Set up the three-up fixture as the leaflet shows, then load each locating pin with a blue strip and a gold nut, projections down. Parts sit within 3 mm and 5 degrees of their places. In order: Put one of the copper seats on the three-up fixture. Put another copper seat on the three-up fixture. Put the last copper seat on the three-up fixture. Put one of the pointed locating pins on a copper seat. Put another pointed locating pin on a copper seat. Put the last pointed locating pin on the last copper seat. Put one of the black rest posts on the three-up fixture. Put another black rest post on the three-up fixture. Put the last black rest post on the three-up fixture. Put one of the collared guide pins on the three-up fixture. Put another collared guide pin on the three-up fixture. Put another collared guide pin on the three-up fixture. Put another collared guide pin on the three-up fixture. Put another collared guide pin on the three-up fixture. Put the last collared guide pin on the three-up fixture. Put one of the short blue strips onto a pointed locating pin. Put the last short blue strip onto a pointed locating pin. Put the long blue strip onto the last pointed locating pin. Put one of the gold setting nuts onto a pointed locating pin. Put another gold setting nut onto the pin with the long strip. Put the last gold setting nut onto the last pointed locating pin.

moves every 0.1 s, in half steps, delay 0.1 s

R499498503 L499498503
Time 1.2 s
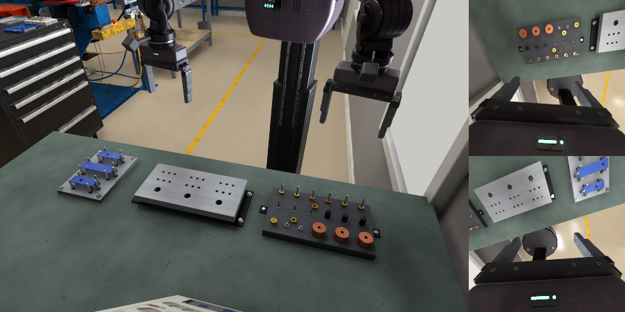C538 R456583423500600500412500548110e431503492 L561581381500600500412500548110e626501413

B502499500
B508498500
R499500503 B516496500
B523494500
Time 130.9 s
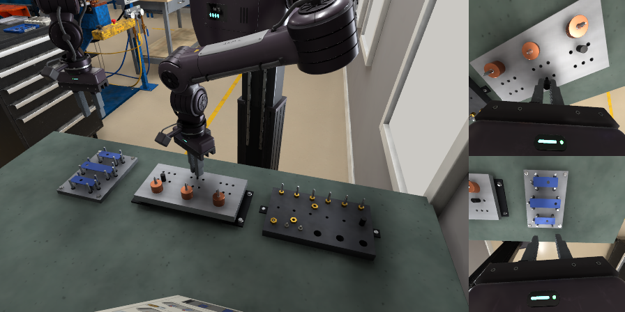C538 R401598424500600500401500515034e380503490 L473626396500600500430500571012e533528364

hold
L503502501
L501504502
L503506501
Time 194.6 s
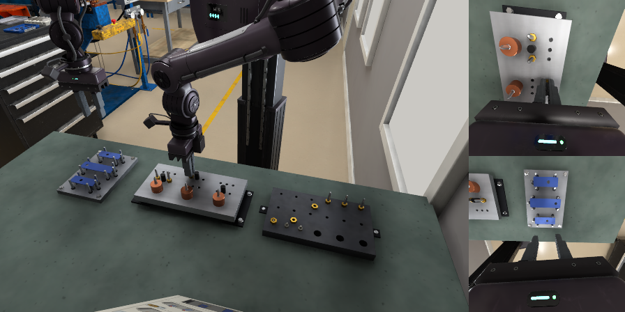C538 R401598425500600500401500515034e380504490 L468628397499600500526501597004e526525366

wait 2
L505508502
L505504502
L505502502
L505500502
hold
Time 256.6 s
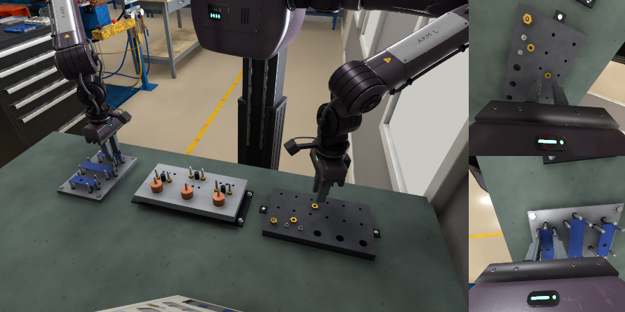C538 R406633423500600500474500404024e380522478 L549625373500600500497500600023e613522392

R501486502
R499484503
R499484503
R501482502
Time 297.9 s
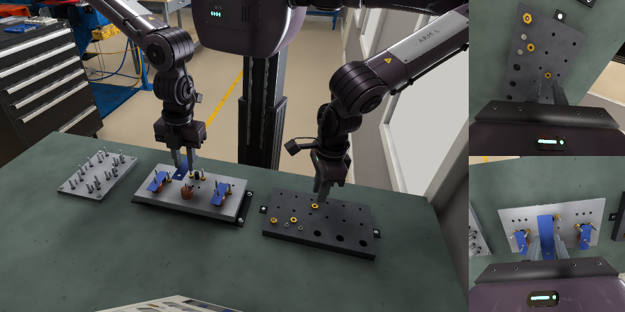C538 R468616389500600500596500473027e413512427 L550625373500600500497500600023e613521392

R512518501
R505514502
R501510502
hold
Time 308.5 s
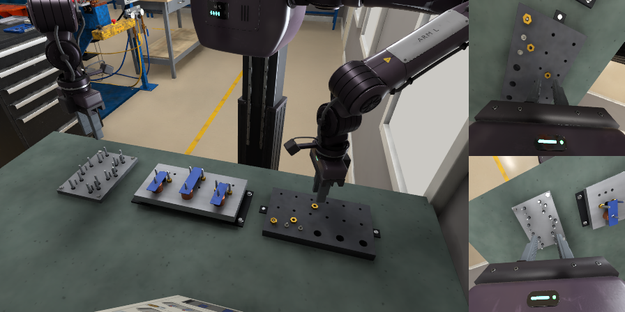C538 R404604409500600500584500447038e382504473 L549625373500600500497500600023e613521392

R489498505
hold
hold
hold
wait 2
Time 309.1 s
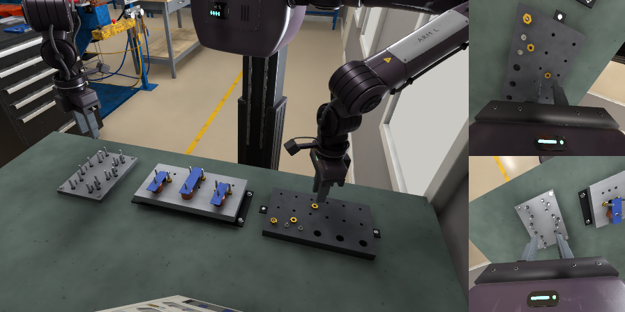C538 R402604410500600500584500446038e382505474 L550625373500600500497500600023e613521392

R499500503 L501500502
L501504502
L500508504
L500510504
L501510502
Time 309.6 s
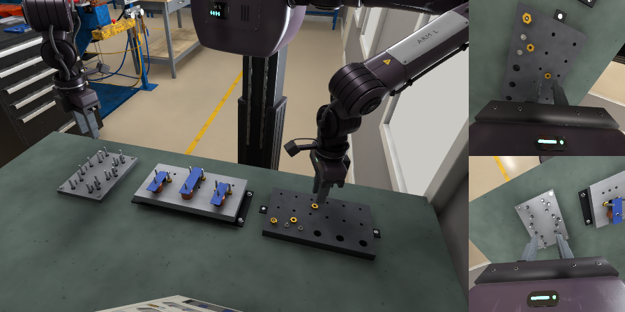C538 R402604410500600500584500446038e382505474 L549626373500600500497500600023e612521391

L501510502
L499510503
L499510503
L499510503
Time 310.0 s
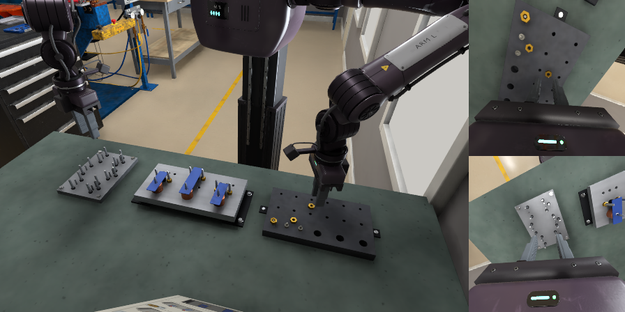C538 R402604410500600500584500446038e382505474 L549628373500600500497500600023e612521390

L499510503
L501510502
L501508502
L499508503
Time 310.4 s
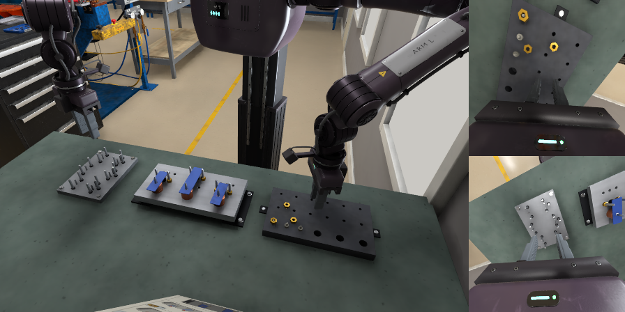C538 R402604410500600500584500446038e382505474 L549631373500600500497500600023e611522389

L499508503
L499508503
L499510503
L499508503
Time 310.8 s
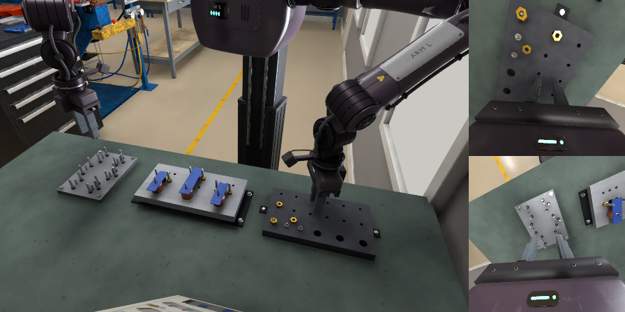C538 R402604410500600500584500446038e382505474 L549633374500600500497500600023e610522388

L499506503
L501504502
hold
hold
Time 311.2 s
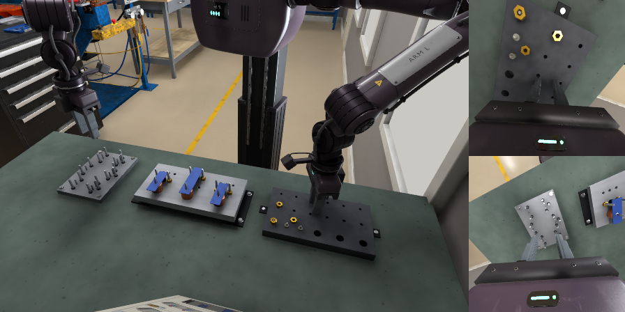C538 R402604410500600500584500446038e382505474 L549635373500600500497500600023e609523387

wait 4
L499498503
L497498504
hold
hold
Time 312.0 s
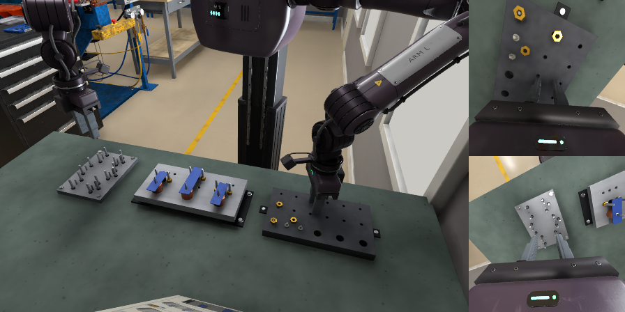C538 R402604410500600500584500446038e382505474 L549635374500600500497500600023e609523387

hold
L501494502
L499490503
L496484502500498500500
L494478501500496500500
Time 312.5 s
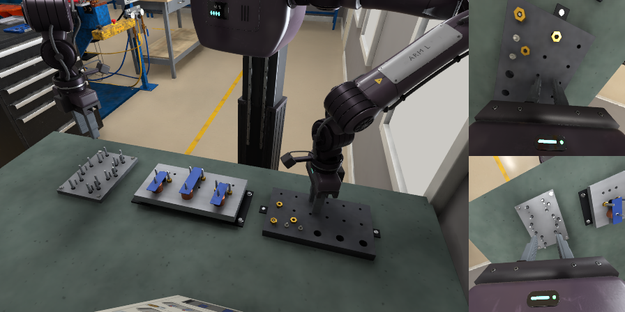C538 R402604410500600500584500446038e382505474 L549633374500600500497500600023e609523387

L486478503500490500500
L478480505500482500500
L469486505500476500500
L462494504500470500500
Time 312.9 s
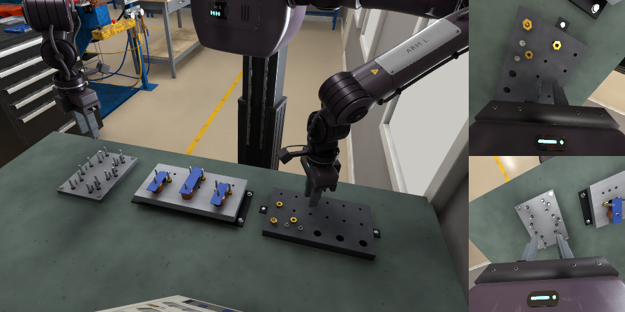C538 R402604410500600500584500446038e382505474 L545629374500600500487500599023e609522387

L462498505500466500500
L462498505500466500500
L462498504500466500500
L462498504500466500500
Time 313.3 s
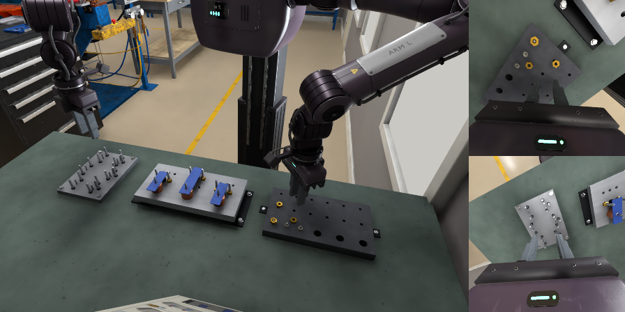C538 R402604410500600500584500446038e382505474 L536629375500600500462500592023e602524380

R501498502 L464500505500472500500e461504471
L470504506500478500500
L478508505498484501500
L487514504500490500500
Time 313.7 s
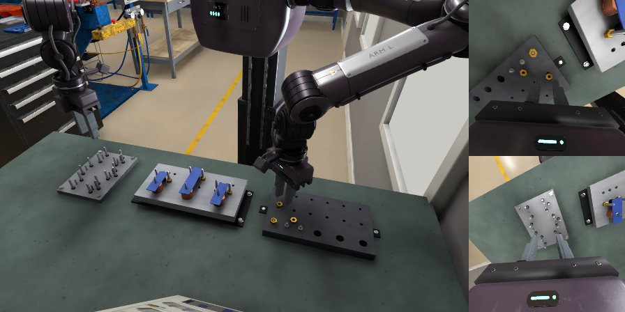C538 R402604409500600500584500446038e382505474 L528629375500600500444500583023e595525375

L495514503500494500500
L499510503
hold
hold
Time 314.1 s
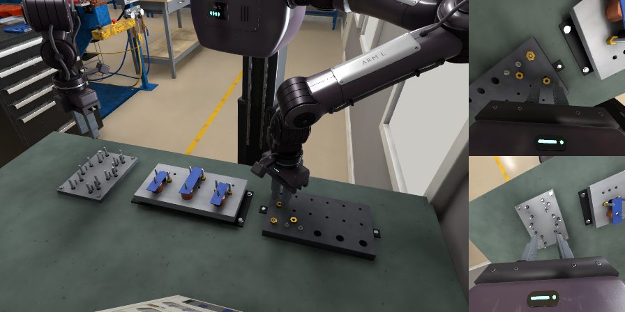C538 R402604409500600500584500446038e382505474 L527632376500600500441500580023e592527373

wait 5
L500500500
L498502501500502500500
L499504503
L501504502500504500500
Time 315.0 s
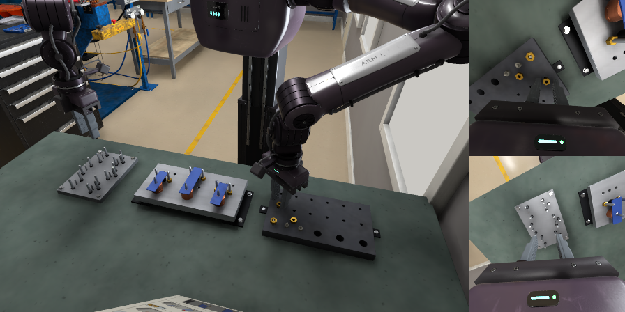C538 R402604410500600500584500446038e382505474 L527633376500600500441500581023e592527373

L501504502
L501504502
L501504502
L501506502
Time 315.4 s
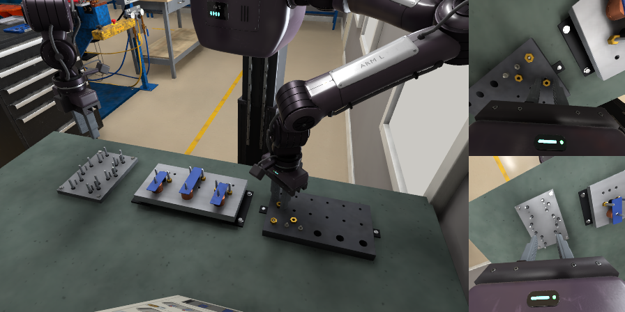C538 R402604409500600500584500446038e382505474 L527634375500600500443500582023e591527373

L501506502
L501504502
L501502502
hold
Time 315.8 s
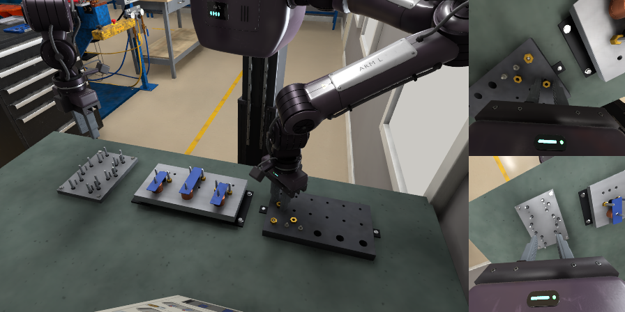C538 R402604409500600500584500446038e382505474 L527635375500600500443500582023e591528372

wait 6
L501500502
L501500502500500500495
hold
hold
hold
L501498502500500500495
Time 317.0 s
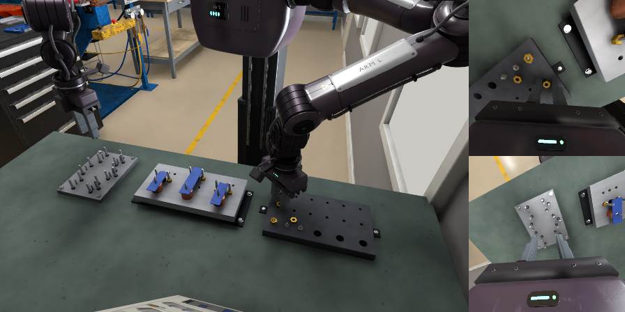C538 R402604409500600500584500446038e382505474 L527635375500600500443500582018e591528372

hold
L501500502498500501495
hold
L501498502500500500495
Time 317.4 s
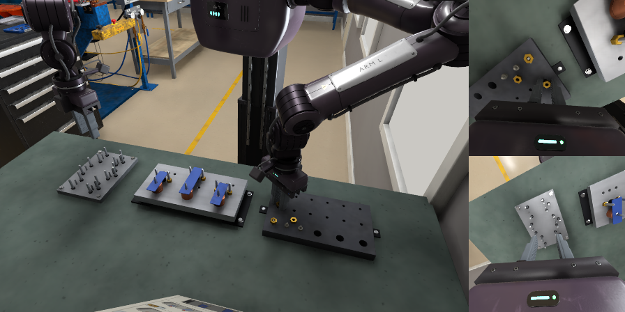C538 R402604409500600500584500446038e382505474 L527635375500600500443500582016e591528373

hold
hold
L501500502
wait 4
L501494502
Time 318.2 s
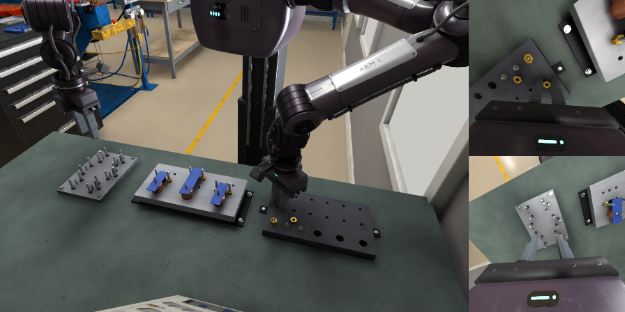C538 R402604410500600500584500446038e382505474 L527635375500600500443500582016e591528373

L501490502
L501484502
L501480502
L501474502
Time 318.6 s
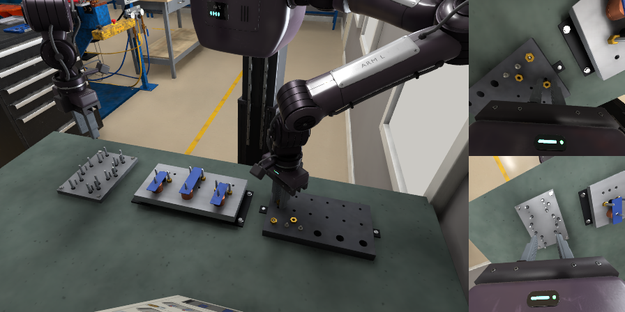C538 R402604409500600500584500446038e382505474 L527633375500600500443500582016e592527373

L501466502500502500500
L503458501500504500500e503478501
Re504494494 L503454501
L497452504500504500500
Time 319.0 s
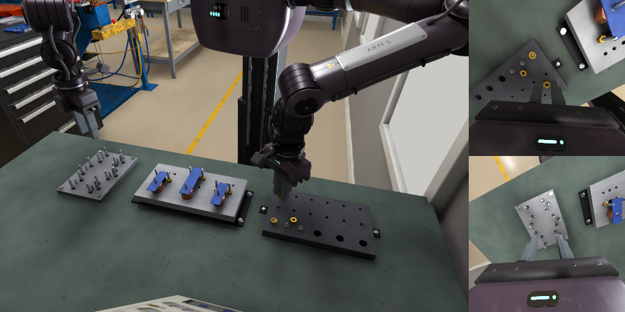C538 R402604410500600500584500446038e382505474 L527625375500600500444500583016e594524374

L493454504
L484462504501504497500
L471472505501504497500
L460480505500504500500
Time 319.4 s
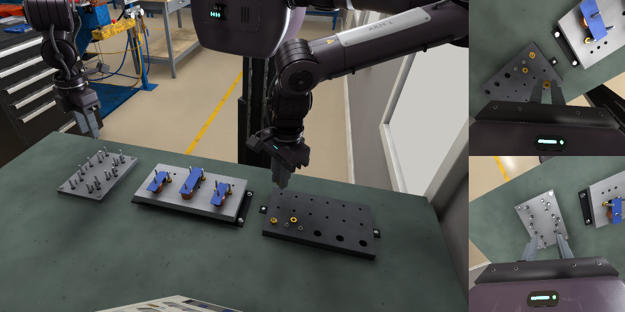C538 R402604410500600500584500446038e382504474 L524616376500600500447500585016e594521374

L454488505500506500500
L446494509500506500500
L441498512500508500500e433496469
L432498512499508503500e420484471
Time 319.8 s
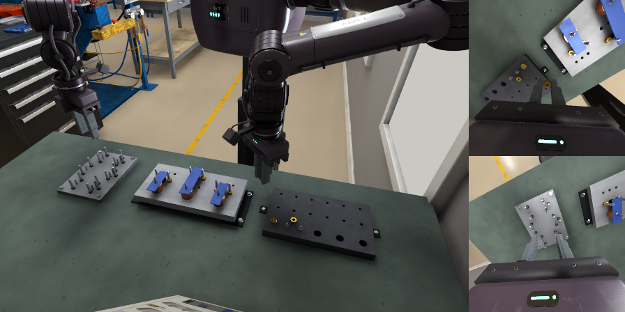C538 R402604409500600500584500446038e382504474 L513614377501600500450500587016e583520368

L424496509499510503500
L418496510500512500500e406492478
L412496513500512500500
L410498512500510500500
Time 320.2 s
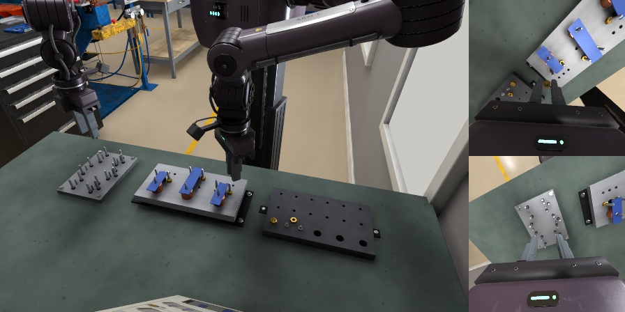C538 R402604409500600500584500446038e382503474 L495613379500600500458500591016e564518362

L411498511500510500500e405498498
L411498511499512503500e404478506
Re501504497 L416498511499512503500
L422498510500510500500e419496516
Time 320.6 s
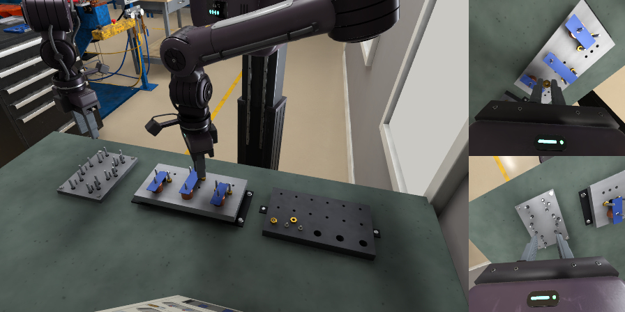C538 R402604409500600500584500446038e382503474 L475613381500600500466500594016e542516362

L431498510500508500500
L436496510499506503500
L445500510501506502500
L453500508500504500500
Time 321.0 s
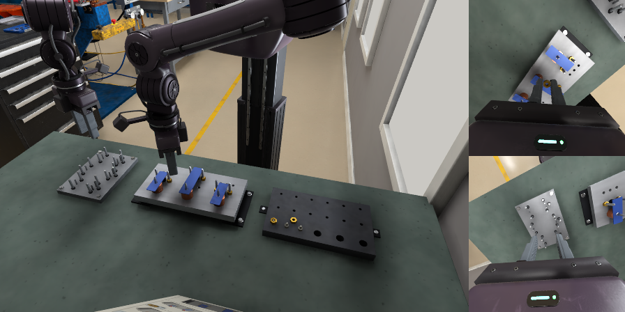C538 R402604410500600500584500446038e382504474 L459613384500600500471500596016e527516366

L459500507498502501500
L465504506498504501500
L474508506
L485514505
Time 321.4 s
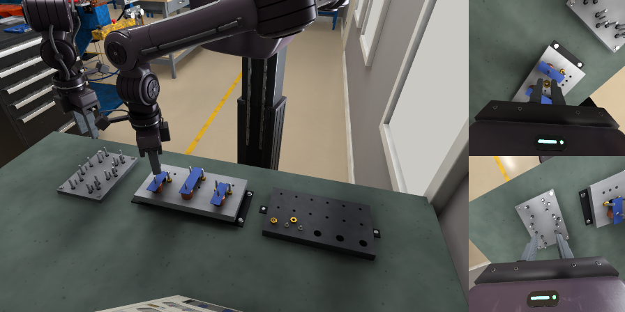C538 R402604410500600500584500446038e382504474 L450614385501600500474500597016e517517370

L492518502501502502500
L500516500
L503510501e490500503
L503504501
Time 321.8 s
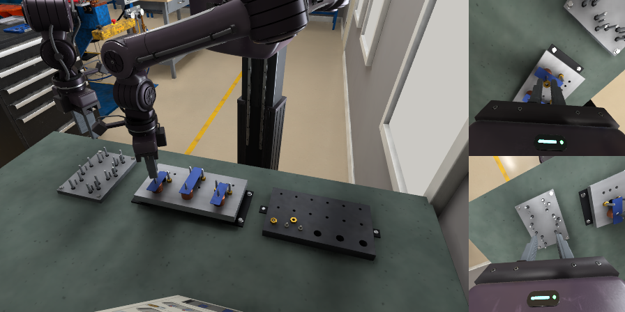C538 R402604410500600500584500446038e382504474 L448618385500600500475500597016e515519371

hold
hold
hold
hold
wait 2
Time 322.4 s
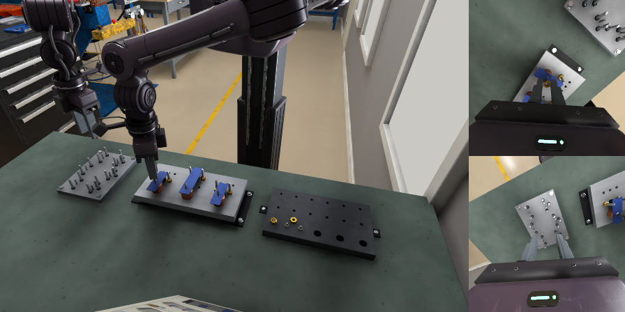C538 R402604410500600500584500446038e382503474 L447618386500600500475500597016e514519372

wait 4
L504498500
hold
L504498500
hold
hold
hold
L503500501
L503502501
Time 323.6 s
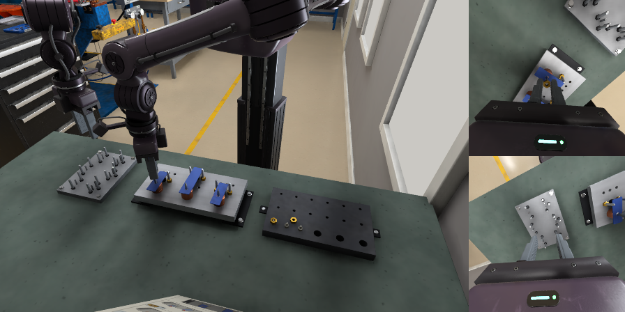C538 R402604410500600500584500446038e382503474 L448618385500600500475500597016e514519372

L504502500
L504502500
L503504501
L503506501
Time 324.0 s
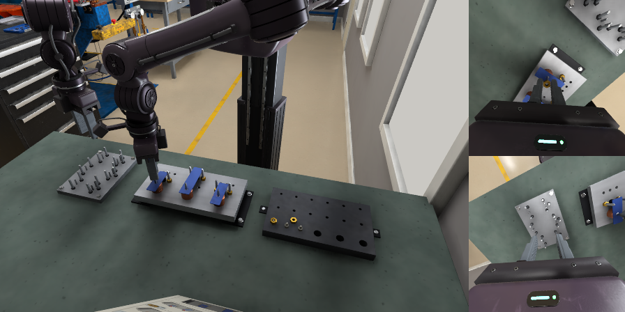C538 R402604410500600500584500446038e382503474 L448619385500600500475500597016e514519372

L504506503
L504506503
L503506501
L502506499
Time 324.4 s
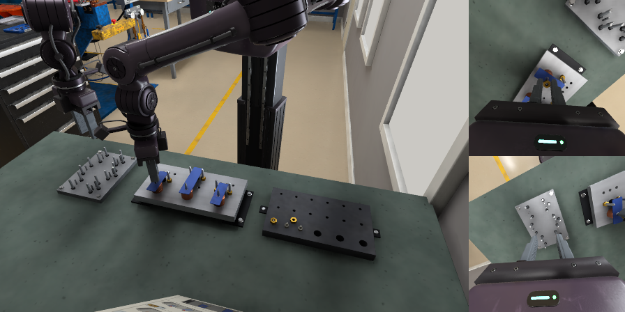C538 R402604410500600500584500446038e382503474 L448620385500600500475500597016e514520372

L503506501
L503506501
L503504501
L504504503
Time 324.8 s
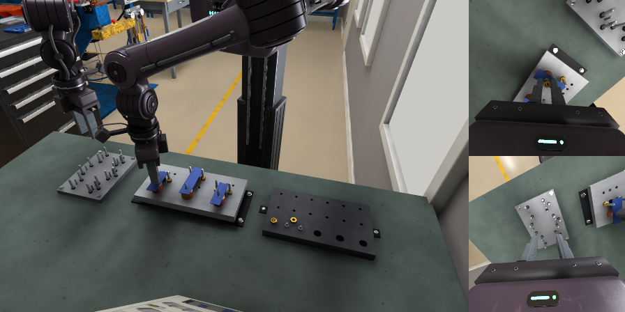C538 R402604410500600500584500446038e382503474 L448622385500600500475500597016e514521372

L504506503
L503506501
L503506501
L503506501
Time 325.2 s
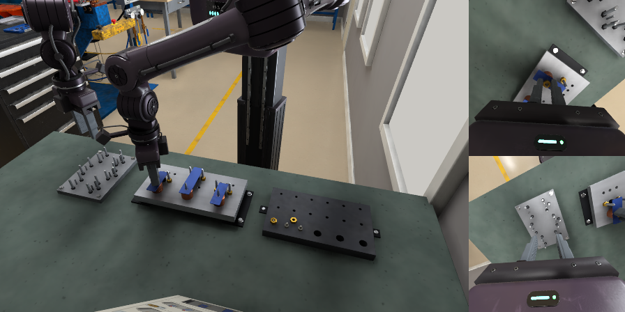C538 R402604410500600500584500446038e382503474 L448624385500600500475500597016e514522372

hold
hold
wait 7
L504500503
hold
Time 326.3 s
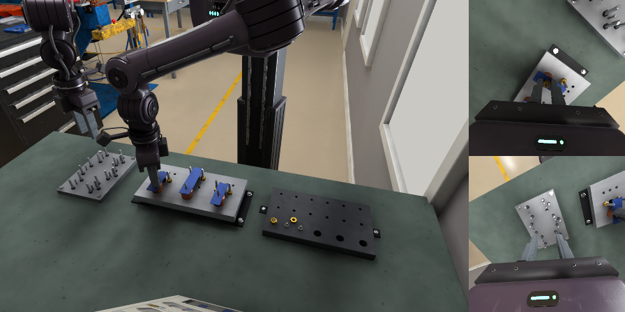C538 R402604410500600500584500446038e382503474 L448625385500600500475500597016e513523372

L504500500
L503500501
L503500501
hold
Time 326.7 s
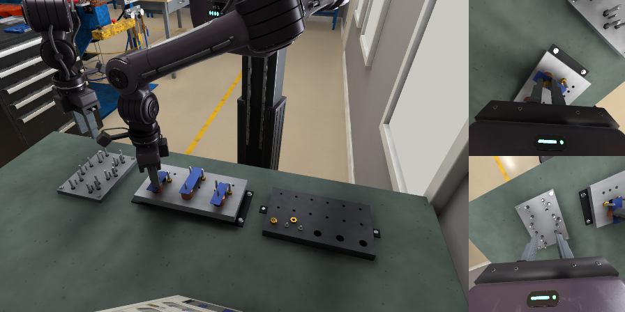C538 R402604410500600500584500446038e382503474 L448625385500600500475500597016e513523372

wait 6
L503500501500500500515
L503500501500500500506
hold
hold
hold
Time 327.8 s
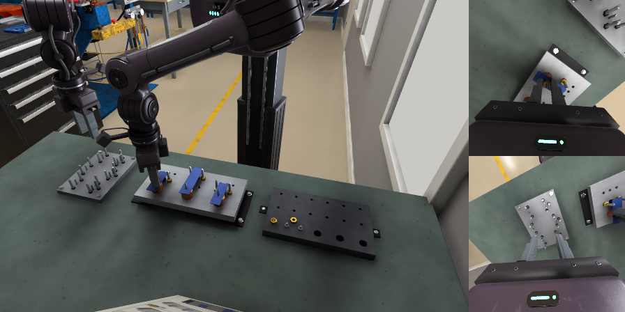C538 R402604410500600500584500446038e382503474 L448625385500600500475500597024e513523372

L503500501500500500495
hold
hold
hold
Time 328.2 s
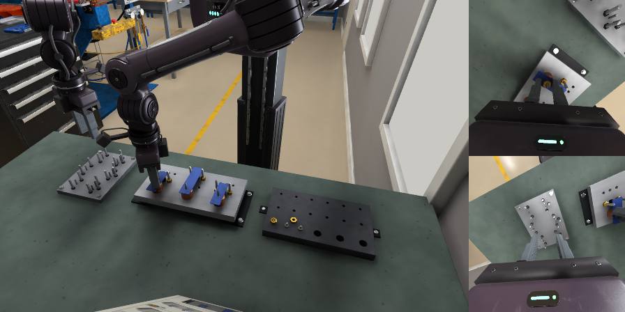C538 R402604410500600500584500446038e382503474 L448625385500600500475500597022e513523373

hold
L503500501500500500496
hold
hold
L503500501500500500506
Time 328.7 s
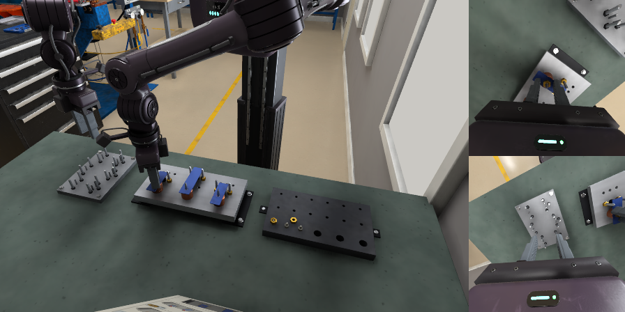C538 R402604410500600500584500446038e382503474 L448625385500600500475500597024e513523373

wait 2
L503496501
L503490501
L503484501
L503478501
